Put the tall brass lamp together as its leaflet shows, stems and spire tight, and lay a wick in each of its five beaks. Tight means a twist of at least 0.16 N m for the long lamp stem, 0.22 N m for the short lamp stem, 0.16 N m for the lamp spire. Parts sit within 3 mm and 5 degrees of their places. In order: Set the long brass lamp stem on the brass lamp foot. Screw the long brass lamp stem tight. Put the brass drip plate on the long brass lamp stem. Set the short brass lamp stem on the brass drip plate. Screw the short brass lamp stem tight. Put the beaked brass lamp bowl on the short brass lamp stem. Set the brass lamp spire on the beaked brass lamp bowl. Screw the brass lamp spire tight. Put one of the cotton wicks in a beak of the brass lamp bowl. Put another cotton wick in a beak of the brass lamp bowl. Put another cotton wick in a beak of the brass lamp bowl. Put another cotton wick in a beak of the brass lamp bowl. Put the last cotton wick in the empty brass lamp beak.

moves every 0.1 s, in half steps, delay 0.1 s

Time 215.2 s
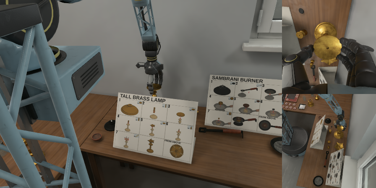C530 R507652535504600507532492594085t500442676i530541678m500550678r470540678e486489464

R499506496
R499506499
R500506500
R501502499
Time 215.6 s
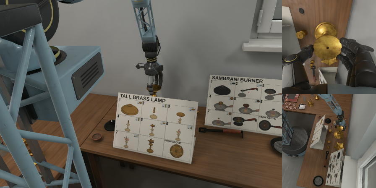C530 R506654534504600507532492594085t500442676i530541678m500550678r470540678e486490464

hold
R500498500
hold
hold
hold
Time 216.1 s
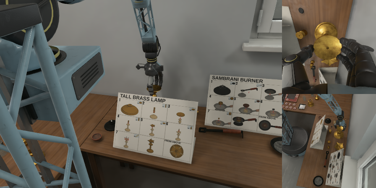C530 R506654534504600507532492594085t500442676i530540678m500549678r470540678e486491465

hold
R500500500
R499502499
R499504499
R500504500
R501504501
